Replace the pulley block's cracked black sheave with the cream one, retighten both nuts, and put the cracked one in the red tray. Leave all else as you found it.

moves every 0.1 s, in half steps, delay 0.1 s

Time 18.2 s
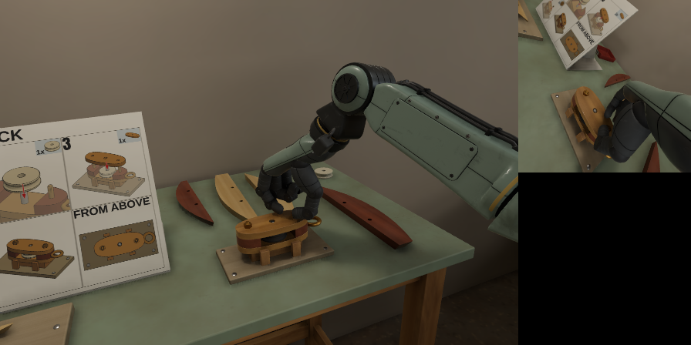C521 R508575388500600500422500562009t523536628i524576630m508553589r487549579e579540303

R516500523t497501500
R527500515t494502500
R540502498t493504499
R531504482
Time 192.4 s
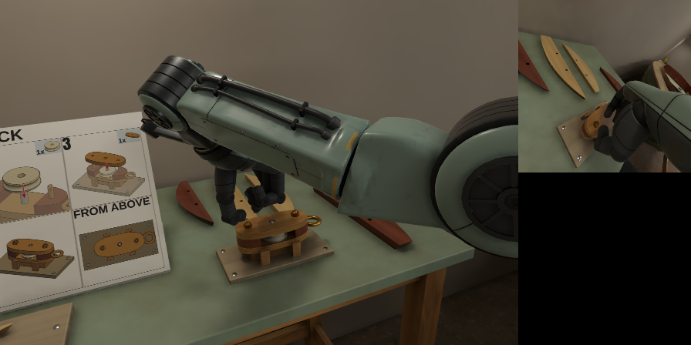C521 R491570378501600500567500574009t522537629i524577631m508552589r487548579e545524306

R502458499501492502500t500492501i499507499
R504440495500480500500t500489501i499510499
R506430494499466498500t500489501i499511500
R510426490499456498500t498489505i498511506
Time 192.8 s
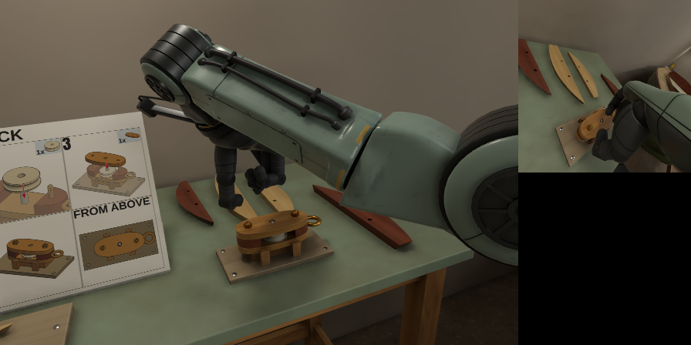C521 R492559378500600500558500581022t522528630i523585630m508552589r487548579e546526305

R514424485500452500500t497489511i497510512
R518426483500452500500t498490515i498510516
R520432482500458500500t499493512
R518446483500470500500
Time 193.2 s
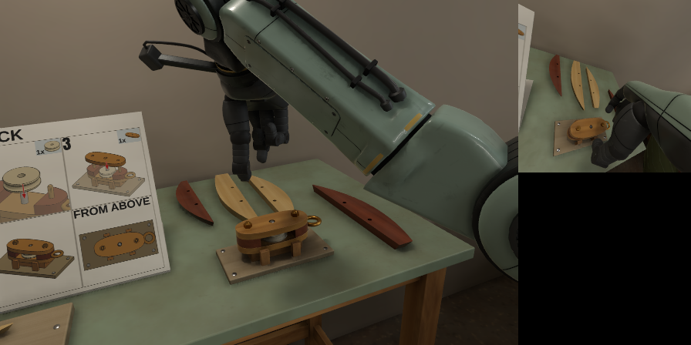C521 R495543374500600501526500596043t519514643i519600646m508552589r487548579e552530303

R513462486499480498500t500497502
R507482492
Rt501500500
R500500500500500500500
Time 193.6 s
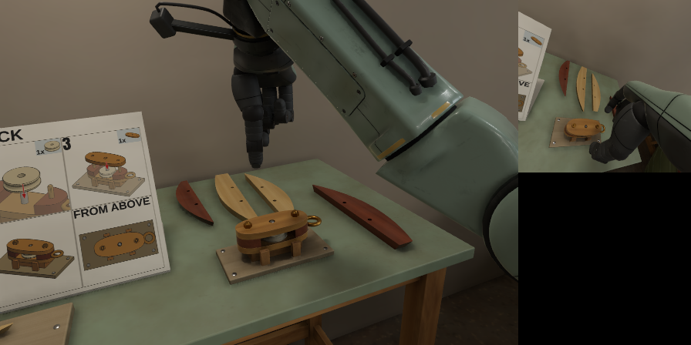C521 R498536372500600500514500599047t519511647i520600648m508552589r487548579e553531302

Rt500501500
hold
hold
hold
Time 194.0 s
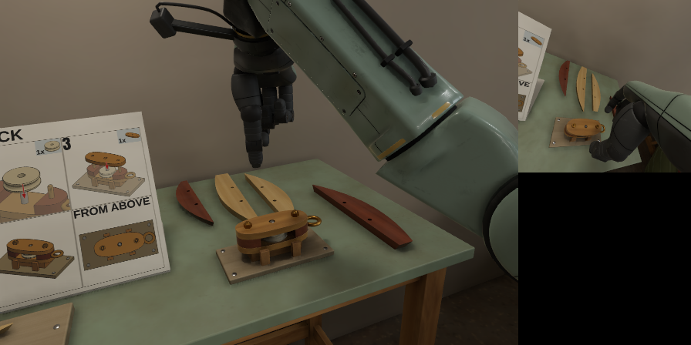C521 R498536372500600500514500599046t520512647i520600648m508552589r487548579e554531302

hold
hold
hold
hold
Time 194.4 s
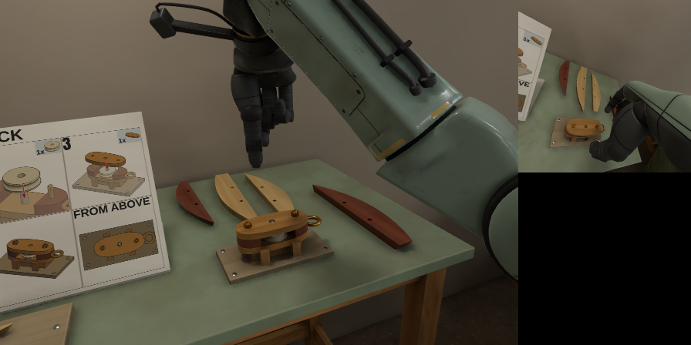C521 R497536372500600500514500599046t520512647i520600648m508552589r487548579e554531302

done
